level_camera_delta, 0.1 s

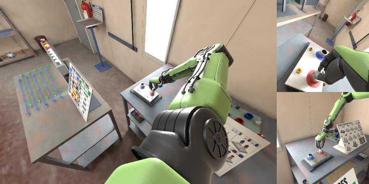R 118 648 574, -1 100 -2, -64 1 77, 4, tips 15 37 124, 24 56 125, 6 57 125, -11 43 56. Base. Head -52 50. Camera 1581, 0 77 64, 100 0 0

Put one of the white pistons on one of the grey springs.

R499507500500500500496t501508497i499496499m500496498r500500500 B500500500
